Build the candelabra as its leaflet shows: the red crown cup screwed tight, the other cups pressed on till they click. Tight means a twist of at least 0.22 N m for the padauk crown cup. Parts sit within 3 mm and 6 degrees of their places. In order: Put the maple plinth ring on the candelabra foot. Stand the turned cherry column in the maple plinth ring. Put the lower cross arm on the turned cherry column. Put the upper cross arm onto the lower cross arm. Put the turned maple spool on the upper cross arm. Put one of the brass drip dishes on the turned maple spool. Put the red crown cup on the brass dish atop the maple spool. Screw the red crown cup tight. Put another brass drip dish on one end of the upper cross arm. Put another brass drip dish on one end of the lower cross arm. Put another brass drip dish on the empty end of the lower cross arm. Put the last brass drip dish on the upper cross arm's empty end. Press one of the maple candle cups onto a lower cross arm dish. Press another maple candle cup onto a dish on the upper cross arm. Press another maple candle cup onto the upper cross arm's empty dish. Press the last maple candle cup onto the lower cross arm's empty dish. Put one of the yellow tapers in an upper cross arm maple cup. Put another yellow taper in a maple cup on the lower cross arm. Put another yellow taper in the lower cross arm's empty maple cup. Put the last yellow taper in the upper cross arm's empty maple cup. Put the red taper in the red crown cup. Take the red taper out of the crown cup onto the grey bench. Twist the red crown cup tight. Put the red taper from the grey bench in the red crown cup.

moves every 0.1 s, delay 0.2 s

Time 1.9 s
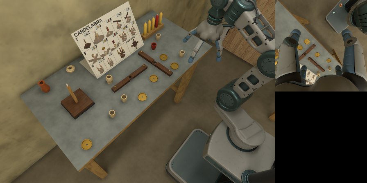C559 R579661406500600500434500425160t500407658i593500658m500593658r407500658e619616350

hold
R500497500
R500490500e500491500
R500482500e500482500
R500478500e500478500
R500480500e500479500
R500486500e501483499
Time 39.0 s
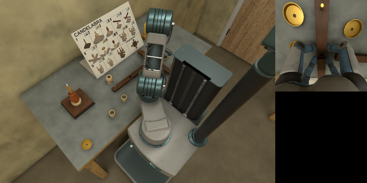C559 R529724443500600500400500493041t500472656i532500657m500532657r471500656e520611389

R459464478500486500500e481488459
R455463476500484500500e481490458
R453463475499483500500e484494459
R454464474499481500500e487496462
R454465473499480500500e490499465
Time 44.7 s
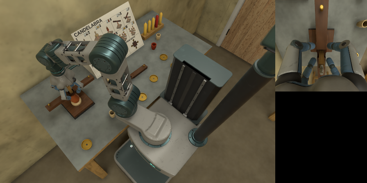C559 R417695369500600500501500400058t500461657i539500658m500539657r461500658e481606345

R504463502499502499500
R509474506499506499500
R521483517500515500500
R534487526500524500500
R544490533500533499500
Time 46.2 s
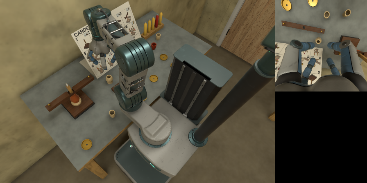C559 R463682405500600499400500500062t500459657i541500658m500541657r460500658e498606343

R531526519501541499500
R531528516500541499500
R532529515500541500500
R533531514501541500500
R534533513501542499500
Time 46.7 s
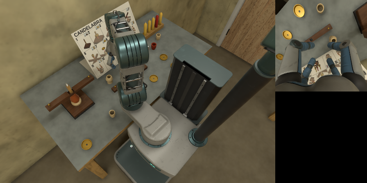C559 R480697415500600499429500570062t500459657i541500658m500541657r460500658e496605350

R536535513501541499500
R537536513501539500500
R533533511501532500500
R526527508500524500500
R514515504500513500500
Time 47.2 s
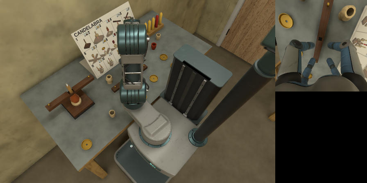C559 R499715422500600500492500600062t500459657i541500658m500541657r460500658e498606365

hold
hold
hold
R500508501
R499516502
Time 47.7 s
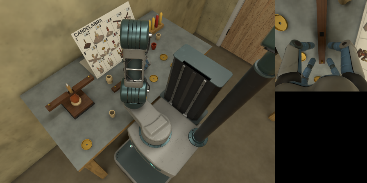C559 R502719423500600500504500600062t500459657i541500658m500541657r460500658e499607369

R499521502
R499521501
R500518500
R500514500t500505500i494500500m500495500r505500500
R500508500
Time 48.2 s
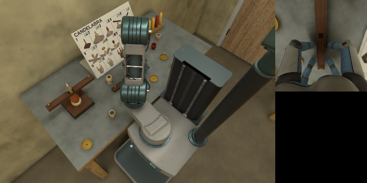C559 R502729424500600499504501600062t500459657i541500658m500541657r460500658e500609377

Rt500505500r505500500
Rt500505500i494500500m500495500r505500500
Rt500505500i495500500m500496500r505500500
Rt500505500i495500500m500496500r505500500
Rt500499500i499500500m500495500r505500500
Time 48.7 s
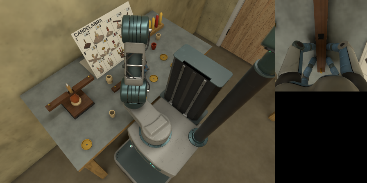C559 R502731424500600500504500600048t500467658i533500658m500534657r465500658e500610378

Rt500499500m500501500r506500500
Rt500507497i490500496m500492497r509500497
Rt500519493i474500488m500476489r524500489
R499501499500499500500t500527487i461500478m500462479r537500478
Rt500527486i459500476m500461477r539500476
R500498500t500526487r538500477
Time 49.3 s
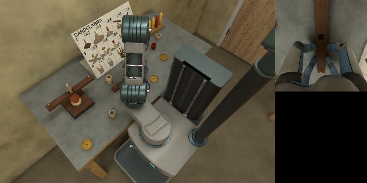C559 R502731424500600500503500600041t500470656i530500657m500531657r470500657e500610378

R499489500i461500477
R496477499500498500500
R486467497500492500500
R475460495500486500500
R465456492500481500500
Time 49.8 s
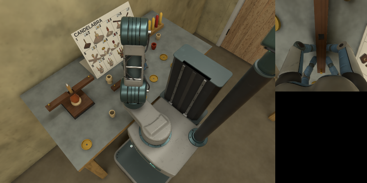C559 R499723423500600500498500600040t500471656i530500657m500530656r471500656e498608371

R459454490500478500500e493495465
R455455487499475500500
R453459484499474500500
R450464479499473500500
R449468474499472500500
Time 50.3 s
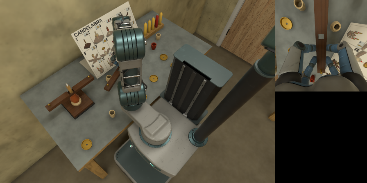C559 R478699417500600501458500591040t500471656i530500657m500530656r471500656e494605352

R450468472499472500500
R451468472499472501500r537501478
R450468472499473501500
R450470471500474500500
R448474470500475500500
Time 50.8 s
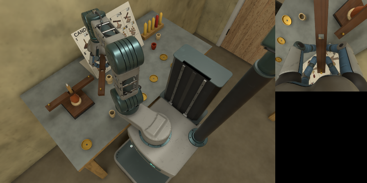C559 R451682403500600500419500559040t500471656i530500657m500530656r471500656e491605343

R446478470499476500500
R445485470499478500500
R445492469499480501500
R445500469500481501500
R448506471500484501500
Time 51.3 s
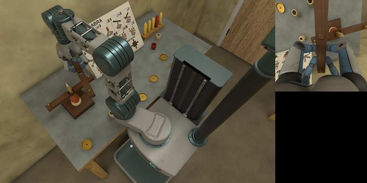C559 R423672386501600500402501520040t500471656i530500657m500530656r471500656e480606343

R455510475500488501500
R466510481500491501500i461501477r537501479
R482507490i461501477r537501479
Ri461501477r537501479
Ri461501477r537501479
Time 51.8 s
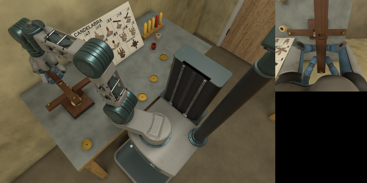C559 R402676374500600500400500499040t500471656i530500657m500530656r471500656e467608343

R501499502i461501477r537501479
Ri461501477r536501479
R501500502t500525488i461501477r536501479
R507500506i461501477r536501479
R513502511i461501477r536501479
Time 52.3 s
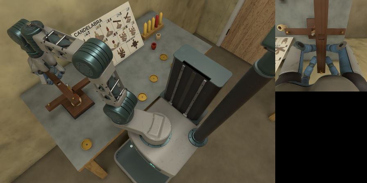C559 R402676375500600500400500500040t500471656i530500657m500530656r471500656e467608343

R513508511i460501476r536501479
R509514508i460501476r536501479
R504518504i461501476r536502479
R502518501i461502476r536502479
R501511500i461502476r536502479
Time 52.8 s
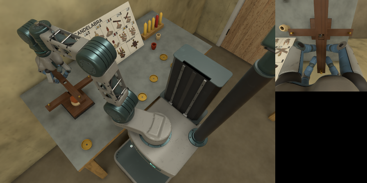C559 R407682379500600500400500499040t500471656i530500657m500530656r471500656e470608344

R500504500i461502476r536502479
Ri461502476r536502479
Ri460502476r536502479
R500501499i460502476r536502479
R500508499i460502476r536502479
R500516500i460502476r536502479
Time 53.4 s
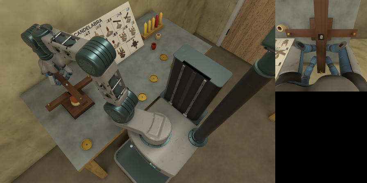C559 R407685379500600500400500500040t500471656i530500657m500530656r471500656e470608344

R500522500i461502476r536502479
R500524500i460502476r536502479
R500520500i460502476r536502479e497502506
R500514500i460502476r536502479
R500509501i460502476r536502479
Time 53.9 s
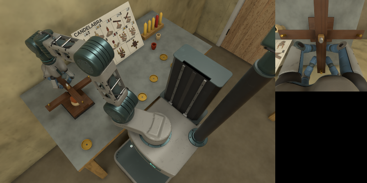C559 R407695379500600500400500500040t500471656i530500657m500530656r471500656e468608346

R499504500i460502476r536502479
R499502499i460502476r536502479
R500501499i460502476r536502479
R501500499i460502476r536502479
R502500499i460502476r536502479
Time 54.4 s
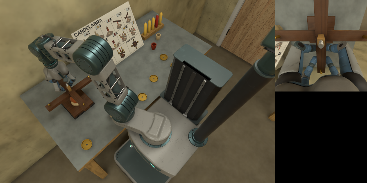C559 R407698379500600500400500500040t500471656i530500657m500530656r471500656e467609347

R502500500i460502476r536502479
R501501501i460502476r536502479
Ri460502476r536502479
R500501500i460502476r536502479
R500501500i460502476r536502479
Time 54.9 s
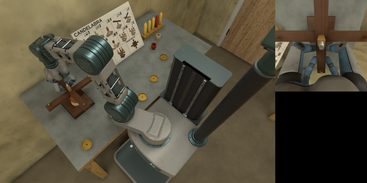C559 R407699379500600500400500500040t500471656i530500657m500530656r471500656e467609347

R500502500i460502476r536503479
Ri460502476r536503479
Ri460503476r536503479
Ri460503476r536503479
Ri460503476r536503479
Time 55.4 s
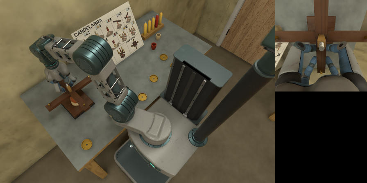C559 R407700379500600500400500500040t500471656i530500657m500530656r471500656e467609347

Ri460503476r536503479
R500502500i460503476r536503479
R500504499t500519492i469502484m499470485r528502486
Rt500507498i489501496m500489496r510501496
Rt500499500i501500500m500501500r499500500
Rt500497500i503500500m500503500r497500500
Rt500495500i505500500m500505500r496500500
Rt500494500i506500500m500506500r494500500
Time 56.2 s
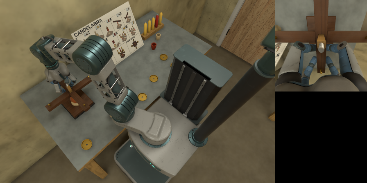C559 R407701379500600500400500500044t500469657i532500657m500532657r469500657e466609347

Rt500494500i506500500m500506500r493500500
Ri503500500m500503500r495500500
Rt500499500r498500500
Rt500500501
R500498501
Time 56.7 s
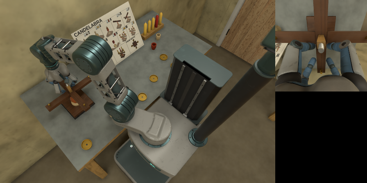C559 R407701379500600500400500500058t500461657i539500657m500539657r461500657e467609347

R500486501500501500500
R500472503500502500500
R502463513500504500500m500500501
R506462526500507500500
R518470540499509499500
R531481546499511499500
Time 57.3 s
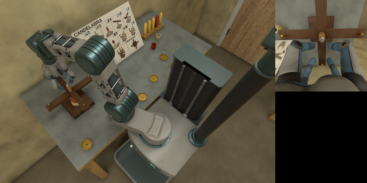C559 R408688383499600501400499504058t500461658i539500657m500539657r461500657e469608348

R542493546500513500500
R548503541500513500500
R552513534500513500500
R554521527500513500500
R553530517501512499500
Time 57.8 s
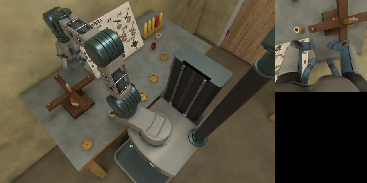C559 R427683405500600499403500525058t500461658i539500657m500539658r461500657e479607355

R550538508501511499500
R544544499500510499500
R538546492500509500500
R529541489500507500500
R519532489500505499500
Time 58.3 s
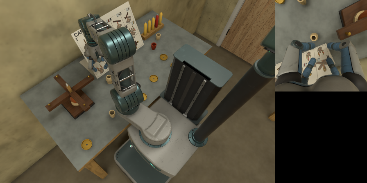C559 R453702411500600499411500545058t500461658i539500657m500539658r461500657e486606355

R510518493
R503506497
R500500499501500500500
hold
hold
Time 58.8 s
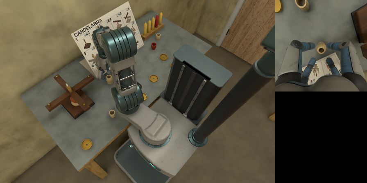C559 R460714407500600500413500550058t500461658i539500657m500539658r461500657e487606355

R500510502
R500521503
R499528502
R499530500
R500526499
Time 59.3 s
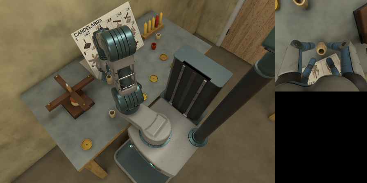C559 R460720408500600500413500550058t500461658i539500657m500539658r461500657e484607361

R500519500t500505500i496500501m500494500r504500501
R500510500i496500501
Rt500505500i495500500m500494500r504500500
Rt500505500i494500500m500494500r505500500
Rt500505500i494500500m500494500r506500500
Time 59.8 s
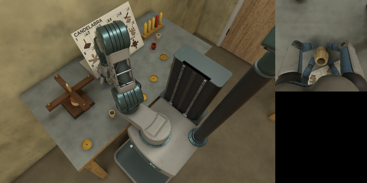C559 R460730408500600500413500550049t500466658i536500658m500534658r464500658e481609367

Rt500505500i494500500m500494500
Rt500505500i494500500m500494500r505500500
Rt500505500i494500500m500494500r505500500
Rt500505500i494500500m500494500r505500500
Rt500505500i494500500m500494500r505500500
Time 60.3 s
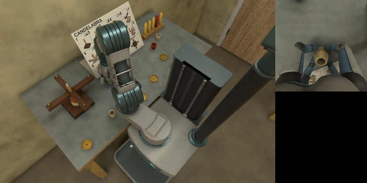C559 R460730408500600500413500550033t500473658i527500658m500526658r471500658e481609367

Rt500506500i494500500m500494500r505500500
Rt500500499i494500500m500499500r505500500
Rt500502499i497500499m500496498r502500499
Rt500508496i489500494m500487493r510500495
Rt500514494i481500489m500478489r518500490
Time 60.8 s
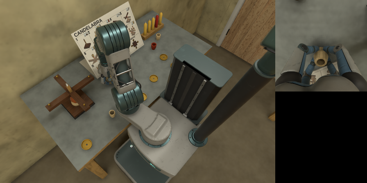C559 R460730408500600500413500550026t500477658i521500659m500522659r477500658e481609367

Rt500517492i476500486m500474486r524500487
R500498499
R500487499500499500500m500475486
R500473500500498500500
R498457499500494500500e517491474
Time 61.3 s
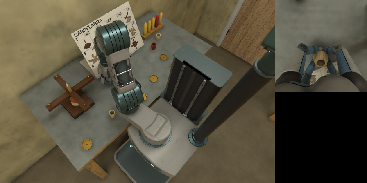C559 R460729408500600500413500550021t500480657i519500657m500520658r479500657e482609365

R495447497500490500500
R490442495499488500500
R483442491499486500500
R474446486499486500500
R467451480499486499500
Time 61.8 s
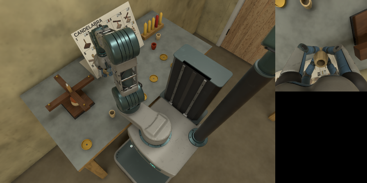C559 R457704406500600500407499536021t500480657i519500657m500520657r479500657e490605349

R460458475500486499500
R456463472500487500500
R455469469499488500500
R454475466499489500500
R453483462499490500500
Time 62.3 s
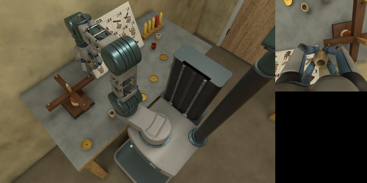C559 R438680394500600501401500513021t500480657i519500657m500520657r478500657e487605342

R454491460500492500500
R463499465500494500500
R473503473500496501500
R485503485
R495501495
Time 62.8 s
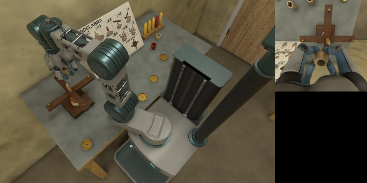C559 R416675375501600500400501498021t500480657i519500657m500520657r478500657e478606339

hold
hold
R507502495499500500500
R511505489
R510511489499500500500
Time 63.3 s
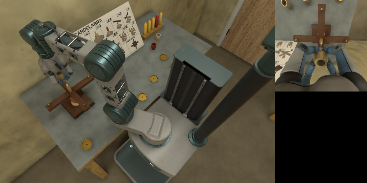C559 R414675372500600500400500497021t500480657i519500657m500520657r478500657e478606338

R506516494
R502519498
R501517500
R500510500
hold
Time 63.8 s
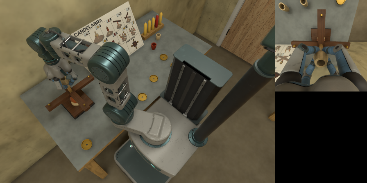C559 R417683369500600499400500497021t500480657i519500657m500520657r478500657e480605336

R500500500
hold
R500502500
R500508500
R500515500
R500519500
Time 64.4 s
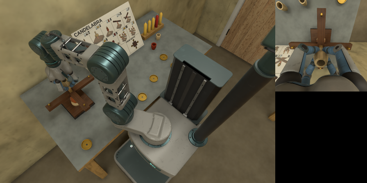C559 R417685369500600499400500497021t500480657i519500657m500520657r478500657e480605336

R500520500
R500517500
R501513500t500511495i483500491m499481490r517500491
Rt500504498i494500497m500493497r506500497
R500502500t500499500i501500500m500501500r499500500
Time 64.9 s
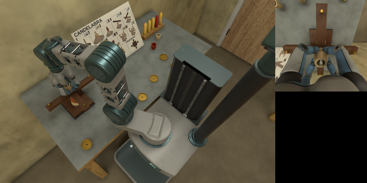C559 R417694369500600499400500497021t500480657i519500657m500520658r478500657e477606337

Rt500497500i503500500m500503500r497500500
Rt500495500i505500500m500505500r495500500
Rt500483500i518500500m500518500r483500500
Rt500484500m500521499
Rt500489500m500520499
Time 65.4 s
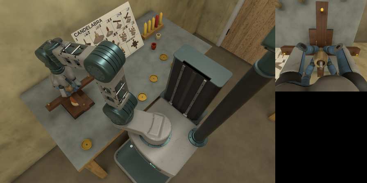C559 R417695369500600499400500497035t500472657i526500657m500526657r471500657e477606337

Rt500498500i504500500m500506500r498500500
Rm500498500
Rm500495501
hold
hold
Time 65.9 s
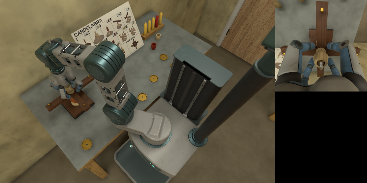C559 R417696369500600499400500497058t500462657i538500657m500539657r462500657e477606337

hold
R500497500
R500486500
R500473500501500500500
R500466500
R501466501
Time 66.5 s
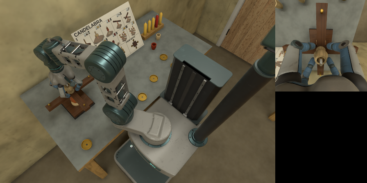C559 R417690369500600500400500497056t500462657i538500657m500538658r462500657e479605336

R507474508500501499500
R516483517500503500500e511500506
R528488528500506500500
R538490538500509500500
R544493542500511499500
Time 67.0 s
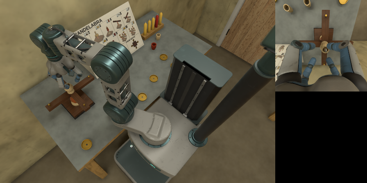C559 R424677376499600500400499501056t500462657i538500657m500538658r462500657e485605337

R546495543500511499500
R547498542500512500500
R548501541500513500500
R550504538500513499500
R551508536500513499500
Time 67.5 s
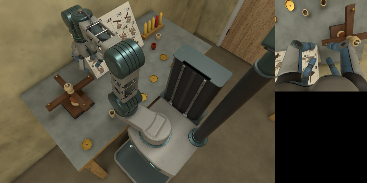C559 R448675398499600500403499523056t500462657i538500657m500538658r462500657e493605341

R553513532500513499500
R554518528500514500500
R554522524501514500500
R554525521501514499500
R554527518500513499500
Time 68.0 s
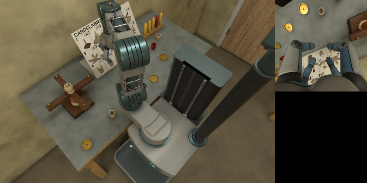C559 R476683415499600500411499546056t500462657i538500657m500538658r462500657e498605347

R555527516500513499500
R556526517501513499500
R556524517501513499500
R556522517501512500500
R557522517501512500500
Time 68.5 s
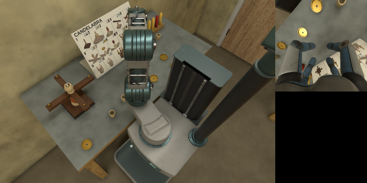C559 R506697424500600499425500566056t500462657i538500657m500538658r462500657e504605358

R557522515500511499500
R557523515500510499500e529503531
R557524514501510499500e533504530
R558524513501509500500
R556524512501508500500
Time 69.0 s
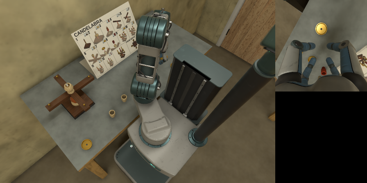C559 R537709433500600499440500580056t500462657i538500657m500538658r462500657e518607374

R553524512501507499500e527513529
R545521510501506499500e519515524
R533516507501504499500e514514518
R518508504e507508509
R506502501
